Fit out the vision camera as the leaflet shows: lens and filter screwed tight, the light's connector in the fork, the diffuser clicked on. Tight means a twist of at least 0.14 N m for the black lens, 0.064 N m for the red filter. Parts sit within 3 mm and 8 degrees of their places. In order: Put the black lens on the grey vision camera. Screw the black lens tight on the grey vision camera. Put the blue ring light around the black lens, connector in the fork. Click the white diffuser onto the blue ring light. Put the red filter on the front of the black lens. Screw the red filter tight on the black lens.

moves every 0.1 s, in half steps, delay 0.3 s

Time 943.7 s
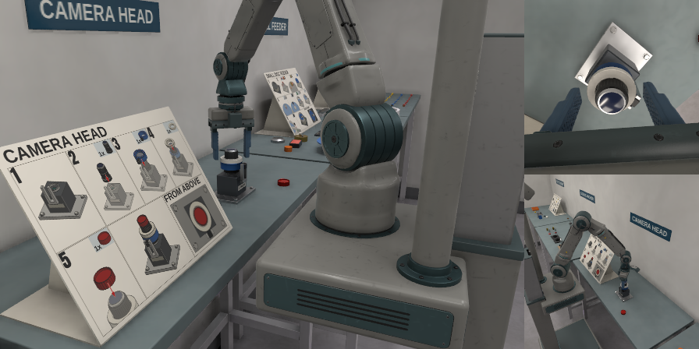C518 R482575528500600500594500533073e520458477

R577506548500478500487
R587544556500478500500
R584562554500476500500
R583568551502476499500
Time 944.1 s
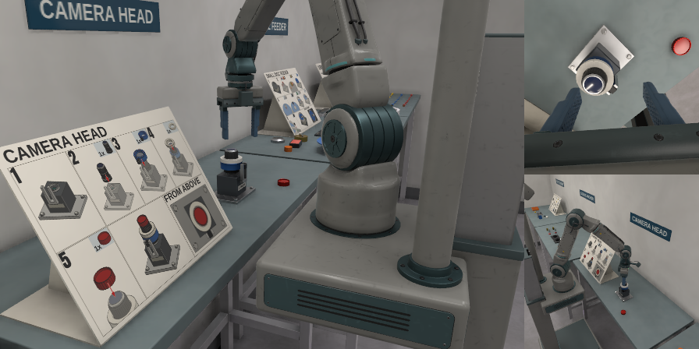C518 R490564533500600500589500546072e526454472

R580570549502478499500
R569566543502480499500
R556560535500484500500
R536546523500488500500
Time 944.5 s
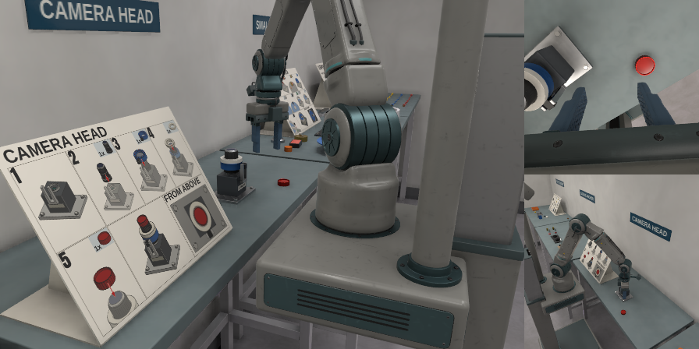C518 R507577544500600500580500560060e530458482

R519534512
R506518504502498499500
hold
hold
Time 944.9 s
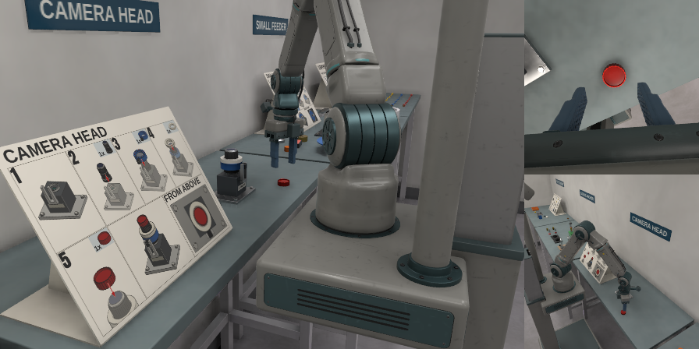C518 R518588551499600499573501569060e534464493

hold
R500512500
R498526501
R498542501
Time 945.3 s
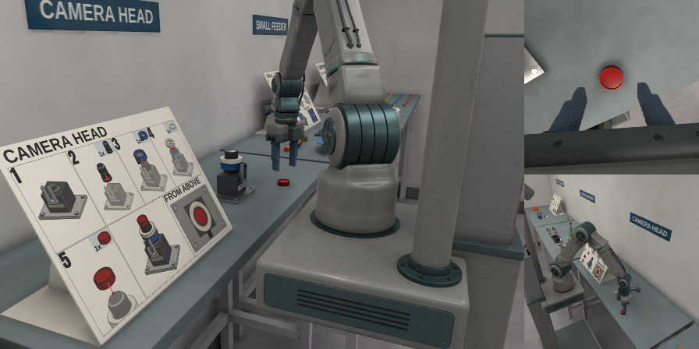C518 R518590551500600500573500569060e534465495

R500546500
R500540500
R500530500
R500518500
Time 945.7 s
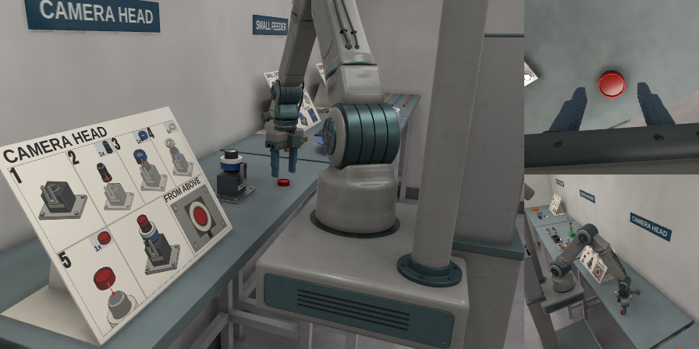C518 R518596551500600500572500569060e533468498

R502510499500500500460
R500504500500500500460
R500500500500500500460
R500500500500500500466
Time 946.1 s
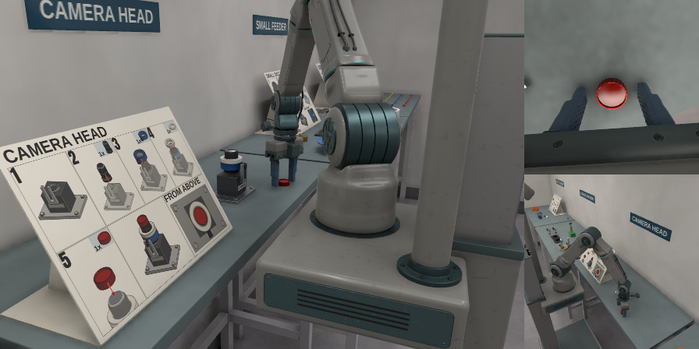C518 R518602551500600500572500569060e532472502

hold
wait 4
R499478498500488500500
R497454497500470500500
R489440493500440500500
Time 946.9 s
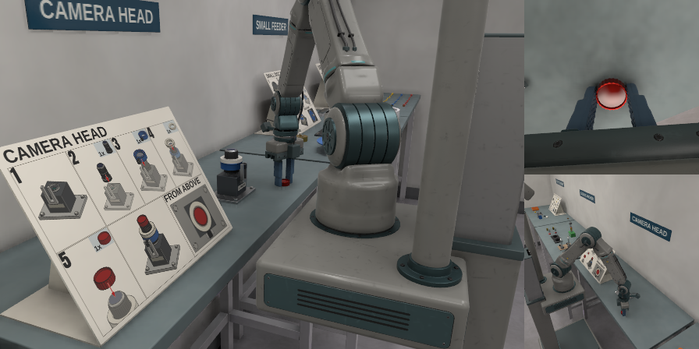C518 R518602551500600500572500569034e532472502

R478440487500412500500
R467440480500396500500
R461442474502390499500
R455446470502386499500
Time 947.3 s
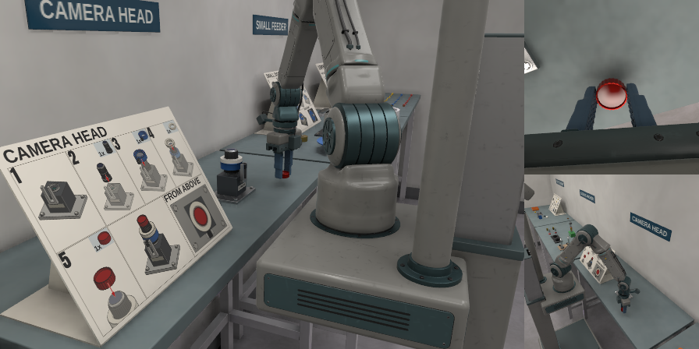C518 R517595550500600500555500584034e534468498

R450450467500386500500
R448452468500386500500
R447454466500386500500e520488484
R447456466500386500500e519492487
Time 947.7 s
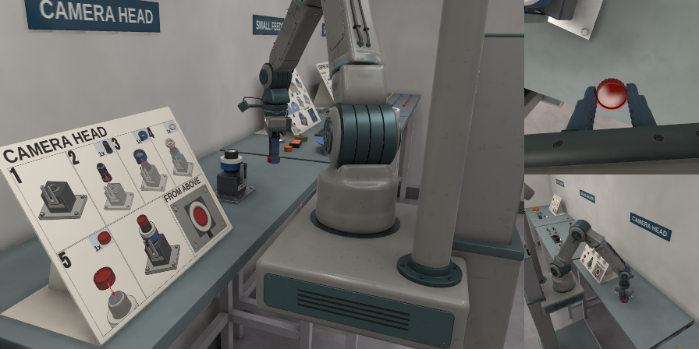C518 R509582545500600501479499598034e539462491

R448456468500386500500
R445456467500386500500
R446456464500390500500
R452464469498400501500
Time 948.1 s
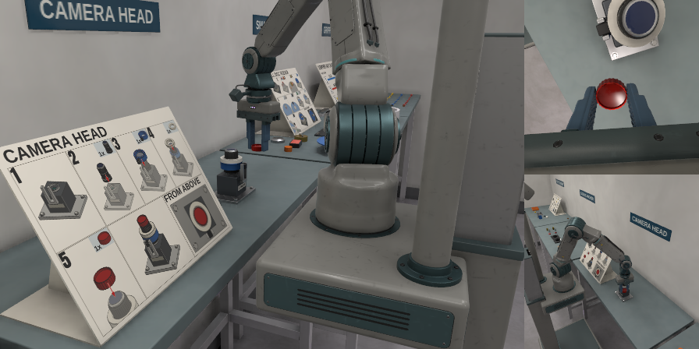C518 R498573538500600501413500549034e543459486

R458474473498414501500
R467490480498440501500
R478502487501464502500
R489508493501482502500
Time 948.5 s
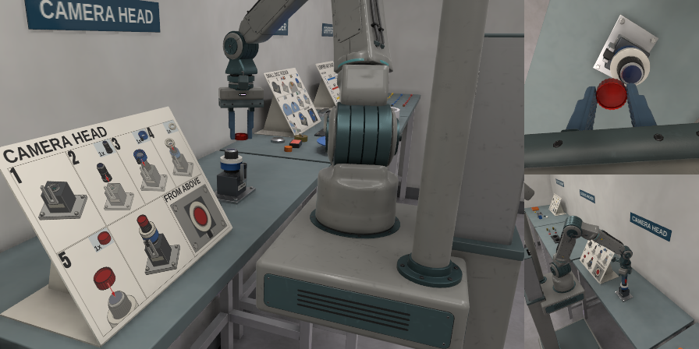C518 R487564532501600500404501472034e544458484

R497510497
hold
hold
hold
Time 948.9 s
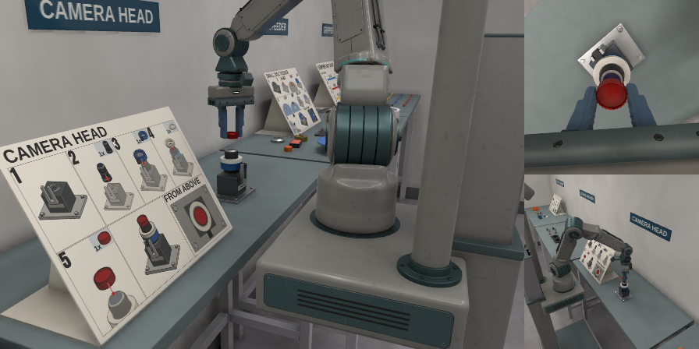C518 R482563528500600500417500444034e544459486

R501510502500484500500
R501522502500466500500
R500526500500456500500e514520533
R500524500500458500500e524528542
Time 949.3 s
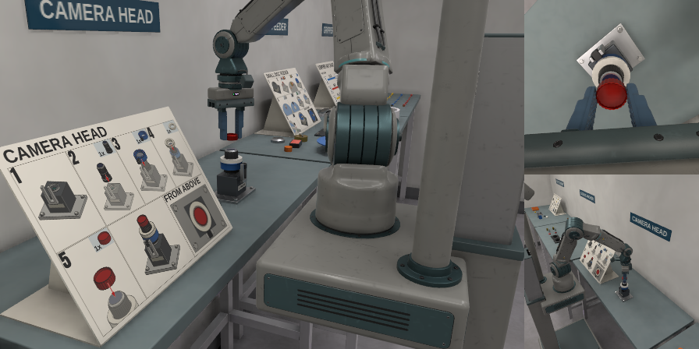C518 R482564528500600500418500443034e544459486

R500520500500474500500e522526537
R501516502e515518524
R500510500e510512516
R499508498e509510512
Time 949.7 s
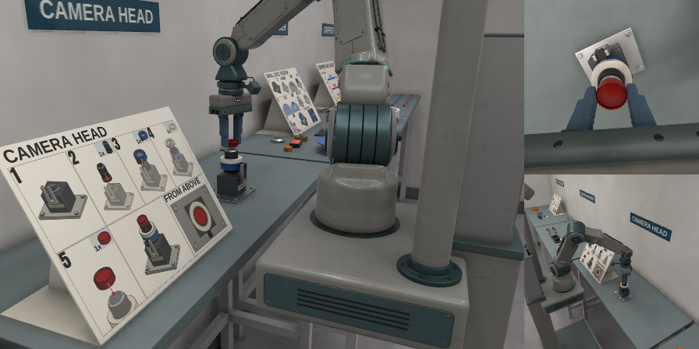C518 R482569528500600500436500423034e547463493

hold
hold
R500506500498550501500
R500506500498600501500
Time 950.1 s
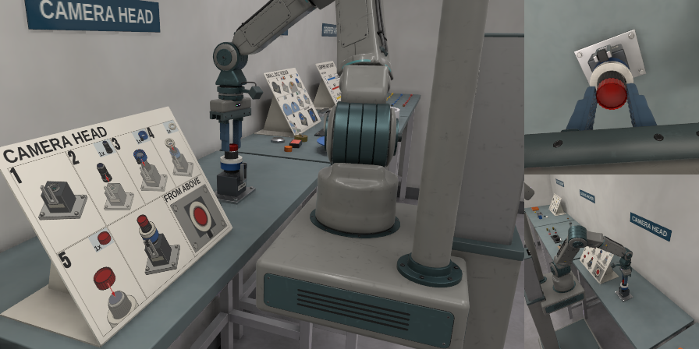C518 R482571529500600500440500420034e549466497

R500506500499622498500
R500506500497624499500
R500506500498624501500
R500506500499624498500
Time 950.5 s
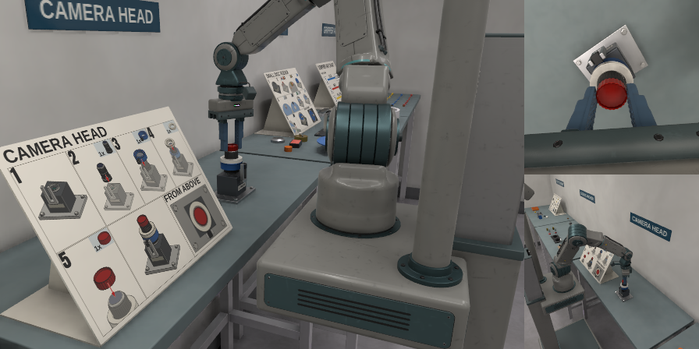C518 R482571529500600500416500445034e546464494

R500506500499624498500e471488479
R500506500498624501500
R500506500498626501500
R500506500497626499500
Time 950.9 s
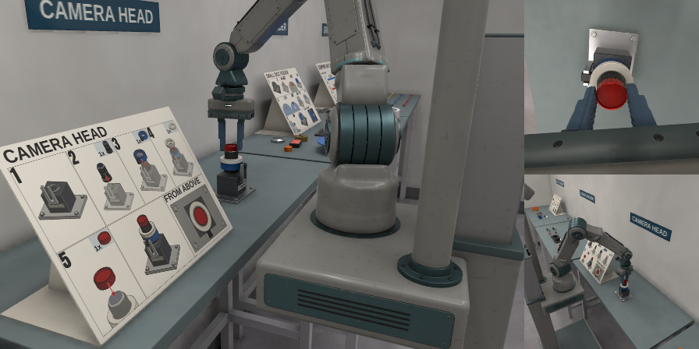C518 R482571529500600500405500531034e539460487

R500506500497624499500
R500506500497624499500
R500506500497624499500
R500506500497624499500
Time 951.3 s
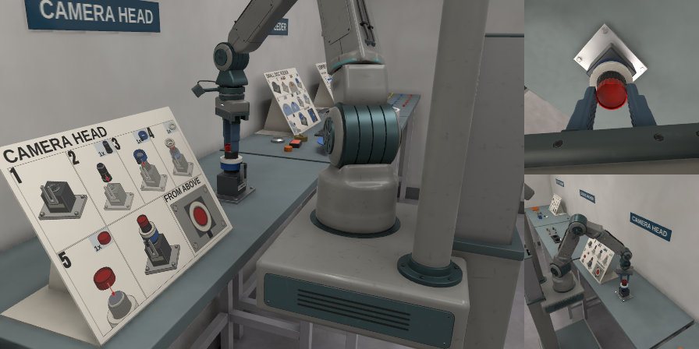C518 R482571528500600500465500594034e533458483

R500506500497624499500e481498490
R500504500498626501500
R500504500498626501500
R500502500498624501500
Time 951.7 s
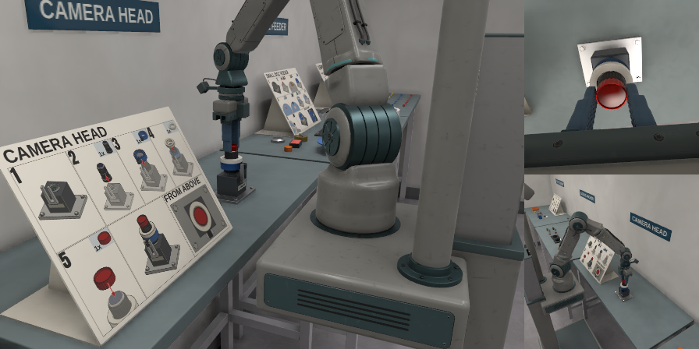C518 R482571528500600500551500586034e528456479

R500502500498624501500
R500500500498624501500
R500500500498624501500
R500498500498624501500e485500488
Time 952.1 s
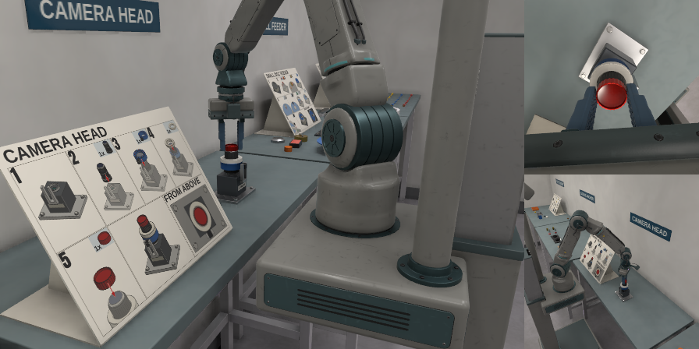C518 R482571528500600500599500514034e524456475

R500498500498624501500
R500496500500622500500
R500496500500622500500
R500494500500622500500
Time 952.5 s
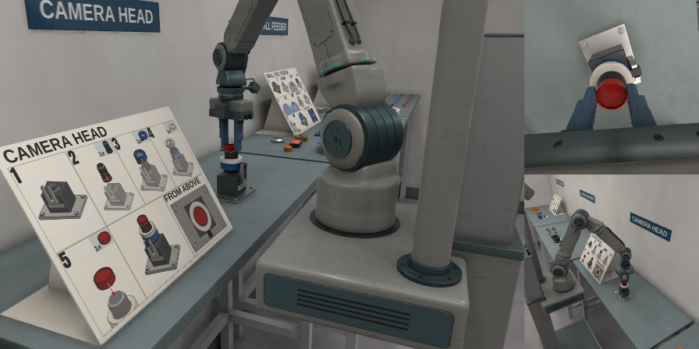C518 R482571528500600500572500431034e519456473

R500492500500624500500
R501492502498614501500e488500490
R500492500500572500500e496498495
R500492500500528500500e500498496
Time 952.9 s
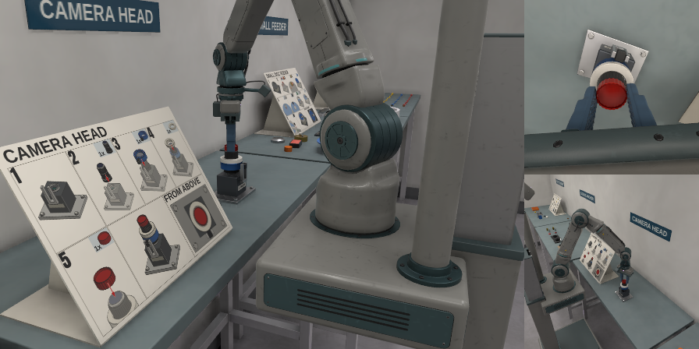C518 R482571528500600500491500400034e515456469

hold
hold
R500496500500498500514
R500500500500496500513
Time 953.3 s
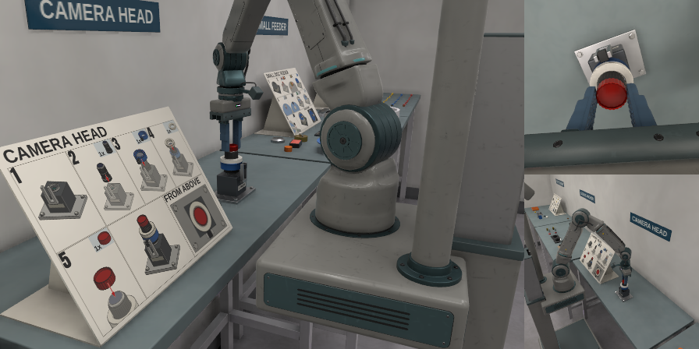C518 R482571528500600500440500420034e513456468

R502500499500496500500
R502504499500488500500
R501502497500448500500
R499500498500404500500
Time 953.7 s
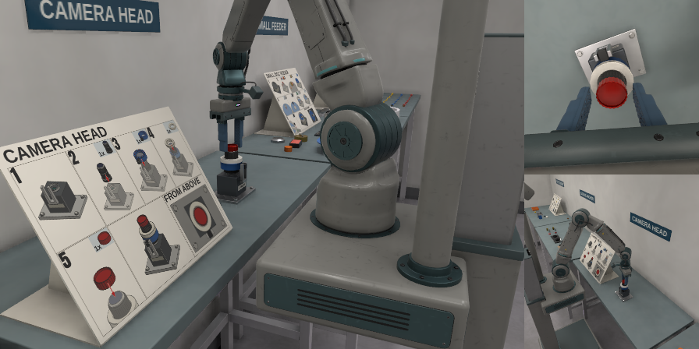C518 R482571528500600500441500420047e513456468

R500500500500382500500
R500500500500378500500
R500500500500378500500
R500500500500378500500
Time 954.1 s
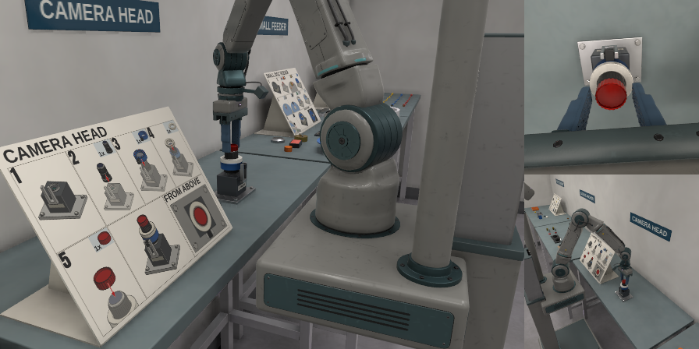C518 R482571528500600500473500404047e515456469

R500500500500378500500
R500500500500378500500e523500517
R500500500500378500500
R502500499500378500500
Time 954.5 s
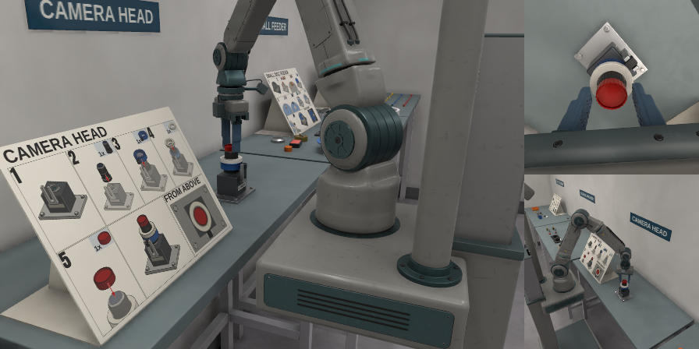C518 R482571528500600500558500419047e518456472

R500500500500378500500
R500500500501378502500
R500500500501378502500
R500500500500378500500
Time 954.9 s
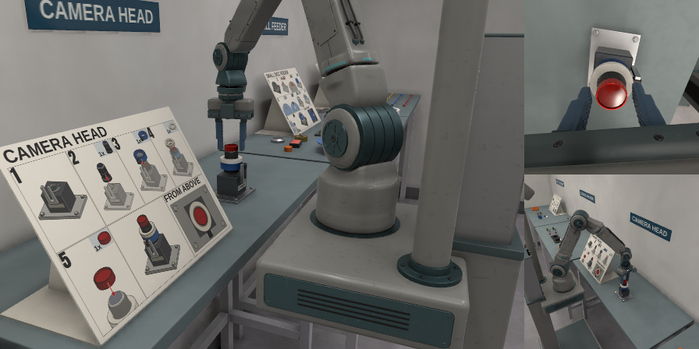C518 R482571528500600500600500495047e523456475

R500500500502378499500e524504519
R500500500500378500500
R502500499500380500500
R500500500500378500500
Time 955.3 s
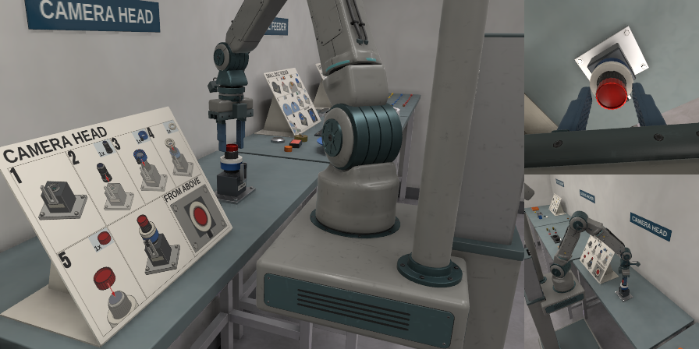C518 R482571528500600500567500575047e527456478

R500500500500378500500
R500500500501378502500
R500500500501378502500
R500500500501378502500e532512524
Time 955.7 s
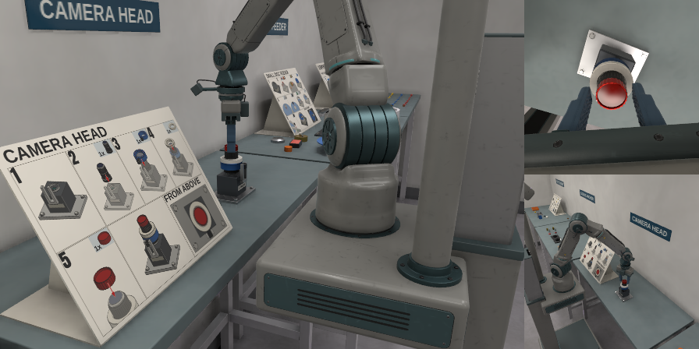C518 R482571528500600500484500599047e532457482

R500500500502378499500
R500500500502380499500
R499500498501380502500
R500500500501378502500e540520534
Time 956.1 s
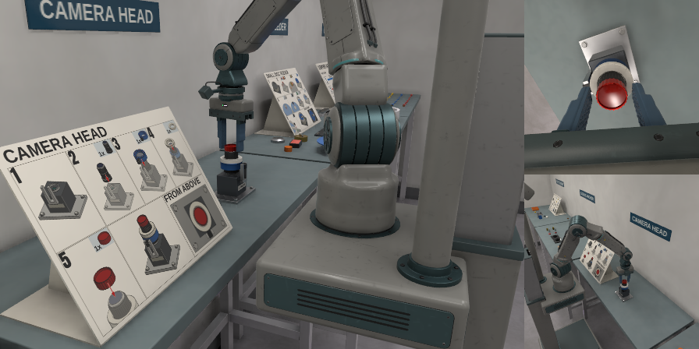C518 R482571528500600500413500549047e537459486

R503500501500378500500
R500500500500386500500
R497500499500428500500
R500500500500472500500
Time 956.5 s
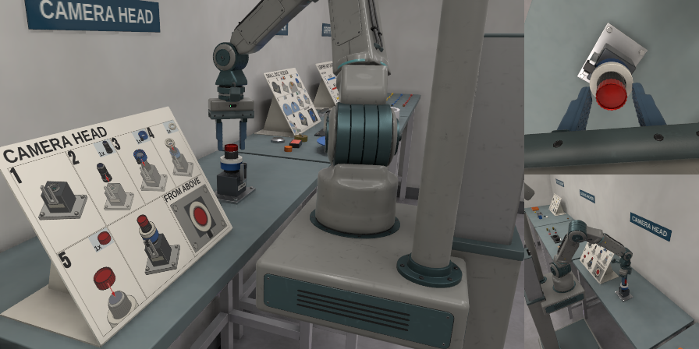C518 R482571528500600500407500463047e544463492

hold
hold
R500500500500504500460
R500500500500504500460
